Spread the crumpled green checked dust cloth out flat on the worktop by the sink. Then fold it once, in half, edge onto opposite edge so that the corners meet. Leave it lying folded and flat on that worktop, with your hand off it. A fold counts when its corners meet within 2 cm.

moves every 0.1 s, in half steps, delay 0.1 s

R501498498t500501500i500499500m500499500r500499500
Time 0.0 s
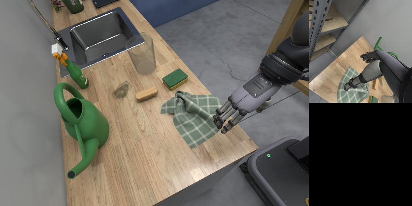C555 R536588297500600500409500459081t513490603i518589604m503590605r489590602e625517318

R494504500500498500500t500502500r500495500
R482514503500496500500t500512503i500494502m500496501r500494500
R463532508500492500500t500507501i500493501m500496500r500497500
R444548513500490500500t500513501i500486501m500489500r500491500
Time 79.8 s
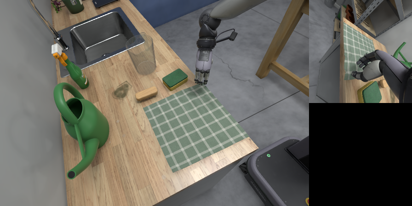C555 R529619357500600500463499407023t512522604i517557605m503557605r489558602e596537359

R517478441500550500500t500499500m500501500r500501500
R519480441500550500500t500499500i500501500m500502500r500501500
R517480441500550500500r500501500
R517480441500550500500t500498500i500502500r500501500
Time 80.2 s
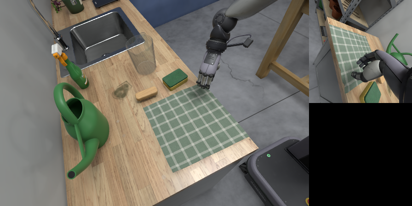C555 R532616348500600500439500421025t512521604i517558605m503559605r489559602e603528352

R517480441500548500500r500501500
R517482441500548500500t500498500m500501500r500502500
R517482441500548500500e534468435
R516484446500544500500m500501500e531474431
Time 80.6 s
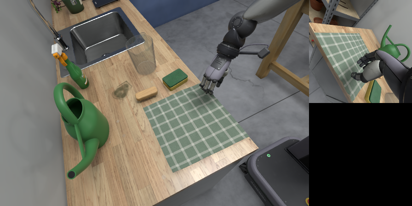C555 R534613339500600500420499440028t512519604i517560605m503560605r489560602e609523344

R515486455500538500500e527480439
R511488464500528500500e521486455
R507492479500518500500e513492472
Re506496486
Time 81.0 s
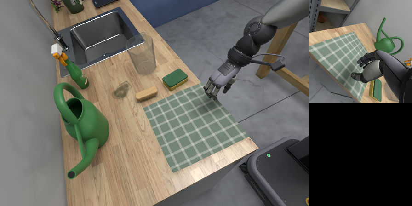C555 R536611332500600500410500457029t512518604i517560605m503560605r489561602e613520336

R503498495
hold
hold
hold
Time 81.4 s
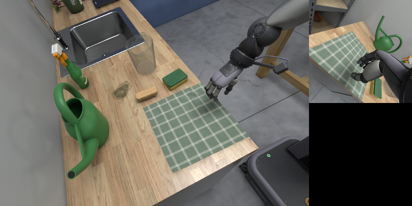C555 R536611332500600500409500459029t512518604i517560605m503560605r489561602e613520335

R487502483i500501500r500499500
R470506465500498500500t501506499i500498500m500498499r500496500
R446510438500496500500t500503500m500497500
R427514416500494500500t501506499m500498500r500495500
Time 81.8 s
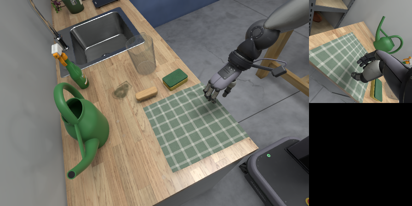C555 R532612328500600500409500459025t513522604i517559605m503559605r489558602e610521332

R412518399t501515496i500492498m500495499r500496500
R406520391500494500500t500502500i500496500m500495500r500494500
R403520388500494500500t499500502e432568411
R403520386500494500500i500498501m500496500r500494500e437578412
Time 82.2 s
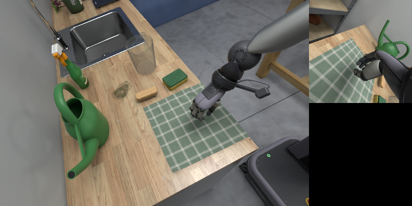C555 R518615312500600500410501456014t513527603i517554605m503554605r489552602e599529320

R402522384501494502500t500501501m500496500e438588417
R404524385499494502500t500505500i500496500m500496500r500494500e441598429
R413534393499494502500t500506499i500496500m500496500r500494500
R425544406499494502500t500505500i500496500m500496500r500494500
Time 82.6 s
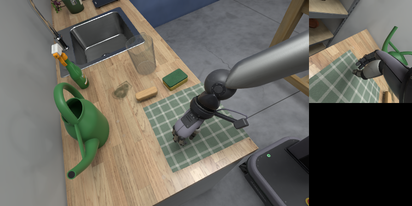C555 R502619294501600500412501453007t513530604i517550605m503549605r489546603e589544308

R449552435t500504500i500496500m500496500
R472554464t500504500i500496500m500496500
R490546486t500505500i500496500m500495500
R497538497i500495500
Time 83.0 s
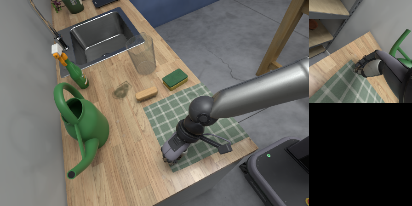C555 R496627286500600500413500451000t513535605i517546605m503544605r489542603e584555305

R500532500t501506498i500497499m500499499
R501528498t502518493i499490496m500495498
R499518490t501511496i500494498m500497499
R497508480t500504499i500497499m500499500
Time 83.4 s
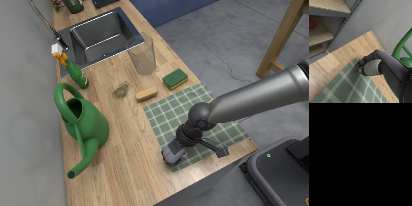C555 R495632286500600500413500451000t512538604i517544605m503542605r489542603e582558305

R493504467t502515494i500490496m501496498r500496500
R490504457t504527485i498483492m501492496
R490504455t506533479i498480489m501490494
R491500461
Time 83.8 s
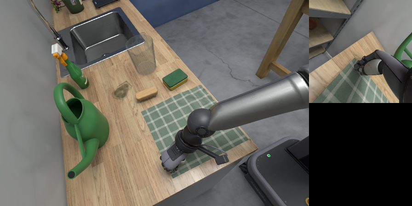C555 R494632281499600500413499451000t511542603i518541604m503541604r489538603e582561303

R495482474t506528481m501491495
R501460487t506527482i498484491
R518434512t504519489i499489495m500494497r500503500
R537422538500502500500t502503498i499499499m500500499r500507500
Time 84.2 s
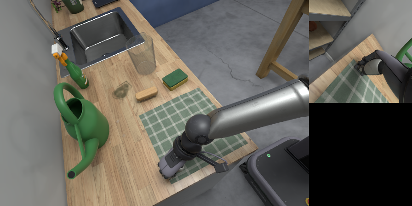C555 R493628278500600500413500451000t511543602i517541604m503542605r489538602e583561302

R560434567500504500500t502487502i501508501m500507501r500511500e549398512
R578452587500506500500t503489502i501505501m500504500r500507500
R589470598500506500500t502484502i501510501m500509501r500507500
R594478603502506499500t501492501i501505501m500504501
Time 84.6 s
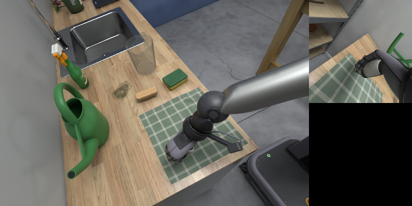C555 R503619290499600500411499454004t512532604i517548605m503548605r489548602e590544305

R597482604501506498500t500492501i500507500m501508500r500508500
R597482604501506498500t500496501i500503500m501503500r500504500
R597484604499506498500t500493500i500506499m500507499r500507500e555428580
R596484602499506498500t500497500i500503500m500502500r500502500e558436584
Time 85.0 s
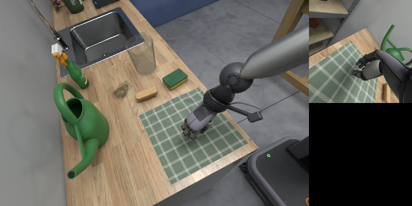C555 R518616307499600500410499457018t512524605i518555605m504555605r489555602e599530318

R593484599501506498500t500494500i500506500m500506500r500506500e559446581
R588486594502506499500t500497500i500503500m500503500r500503500e560454577
R573488578t500495500i500504500m500505500r500505500e552466562
R556490559500504500500
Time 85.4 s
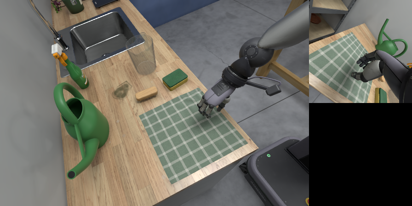C555 R531614322499600500408499460028t512519605i518560605m503560605r489560602e608522331

R534494534m500502500
R519498518
hold
hold
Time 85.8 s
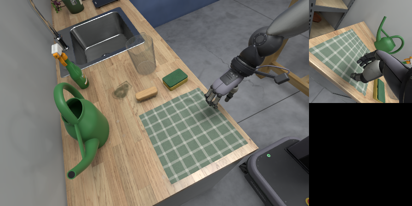C555 R536614327499600500408499461032t512517605i518561605m503562605r489562602e611520335

hold
hold
R500518500
R497538503500498500500
R495562505499496498500
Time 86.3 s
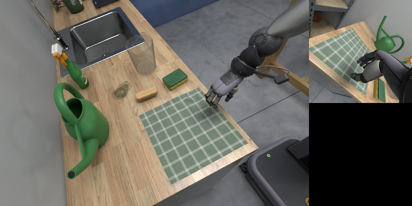C555 R536616327499600500408499461032t512517605i518561605m503562605r489562602e610521337

R495574505500494500500
R497568505
R499552502
R500538500
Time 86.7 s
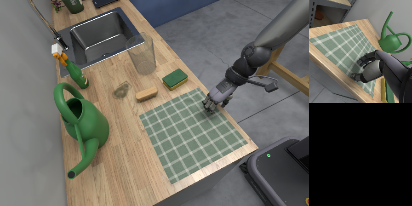C555 R535627328500600500409500458032t512517605i518561605m503562605r489562602e604528352

R501532498
R501528498
R500526500
R500518500
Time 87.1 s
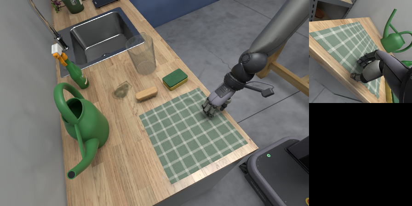C555 R535632328500600500409500458032t512517605i518561605m503562605r489562602e601533360

hold
Rt501505500i500496500m500496500r500495500
Rt501506500i500495500r500494500
Ri500495500m500495500r500494500
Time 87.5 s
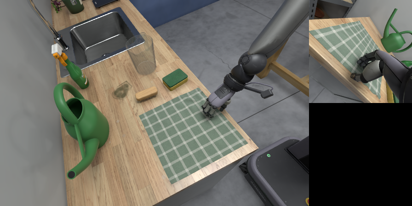C555 R535632328499600500409499458029t512517605i518558605m503559605r489559602e601534361

Rt501506500i500495500m500495500r500494500
Rt501507500i500495500m500495500r500494500
Ri500495500m500495500r500494500
Rt501508499i500494500m500495500r500494500
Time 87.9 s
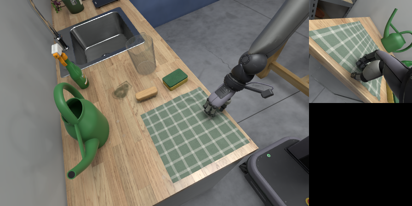C555 R535632328499600500409499458022t512519605i518553606m503553605r489552602e601534361

Rt501509499i500494500m500495500r500494500
Rt501510499i500494500m500495500r500494500
Ri500494500m500495500r500494500
Rt501509499i500494499m500495500r500494499
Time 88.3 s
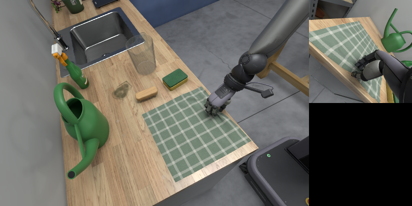C555 R535632328499600500409499458011t512523605i518546606m503547605r489544603e601534361

Rt501509499i500493499m500495500r500494499
Rt501509499m500495500
Rt501509499i500496499m500495500
Rt501510499m500495500
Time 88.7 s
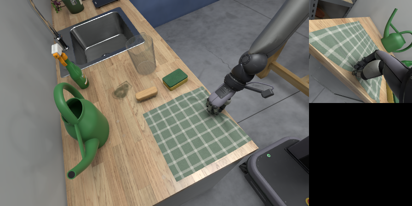C555 R535632328499600500409499458002t512526605i518540605m503541606r489539602e601534361

Rt501510499
Rt501510499
Ri499498499
Rt502521493i498491496m501495497
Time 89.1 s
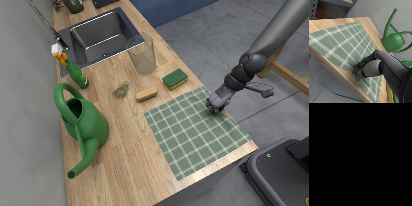C555 R535632328499600500409499458000t512528606i518539605m503539606r489538602e601534361

Rt504534484i497484492m501491495
R498508499t506541477i498479488m501488493
R495498497
R493484498
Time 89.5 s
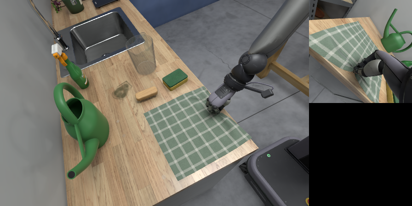C555 R535632328499600500409499458000t511533605i517533602m503539606r489538602e601534361

R491468496t507536478i498486491
R490452492e514452399
R491442490t508530481e517454388
R491444490e519462395
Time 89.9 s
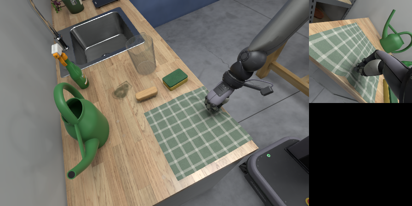C555 R533626327500600500409500458000t510539603i517533602m503539606r489538602e603527348

R492458492e514478430
Re508490461
Rt502496501i501508503m500503499r500504500
hold
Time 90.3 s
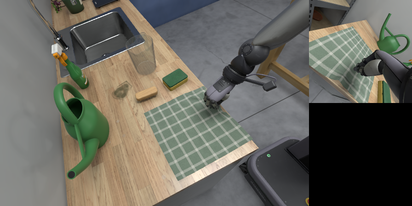C555 R532621327500600500409499458000t510539603i517535603m503540606r489539602e604525339

hold
Rt504516492i500493497m500494497
R504500499t503512495i500496499m500495498
R509506502t502503498i500502501m500501499r500504501
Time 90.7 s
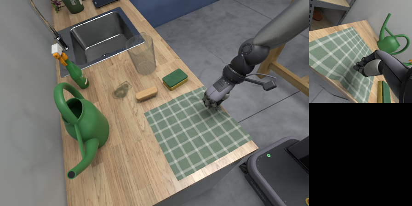C555 R532621327499600500409499458000t512543601i520536603m502542605r489542602e604525339

R514512505t500488502i500512503m500510501r500508500
R519518507t500479502i501520502m501515500r500511500
R521520509t500478502i501517501m500515501r501508499
R521522509i500514501m501509500r500509500
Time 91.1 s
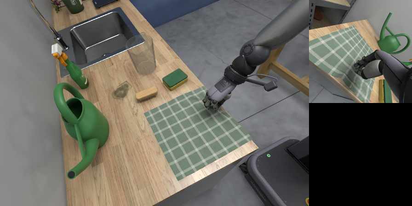C555 R534623328499600500409499458015t511526603i520552606m502555606r489552602e605525345

R522522506t500494501i499507500
R518522505
R515522502t501500501i499501499
R511522501i499500499
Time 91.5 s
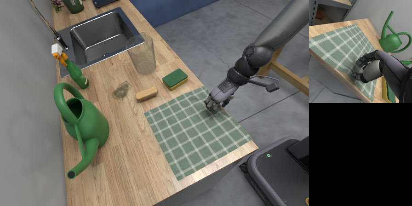C555 R537627329499600500409499458026t511520604i519558606m503559606r489558602e605528356

R508520500
R506520498m500499499
R504520499t501500500i499500500
R501520498
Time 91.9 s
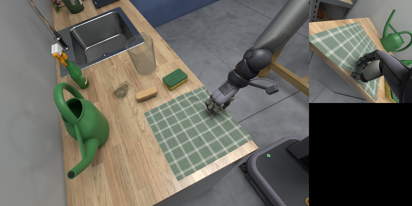C555 R538631329500600500409499458025t512520604i518558605m503558605r489558602e604533363

R501518498
hold
R502508499
hold
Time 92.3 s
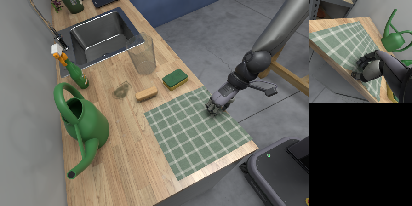C555 R538632329499600500409499458025t512520604i517558605m503558605r489558602e603535367

Rt500504500i500495500m500496500r500495500
hold
Rt500505500i500495500m500496500
Rt500505500i500495500m500496500r500495500
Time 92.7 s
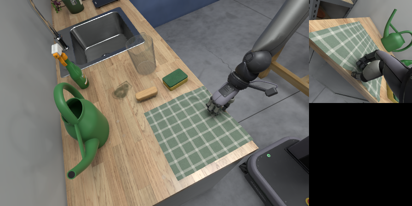C555 R538632329499600500409499458020t512521605i517554605m503554605r489554602e603535367

Rt501506500i500495500m500496500
Ri500495500m500496501r500495500
Rt501507500i500494500m500496501r500495500
Rt501508499i500494500m500495500r500495500
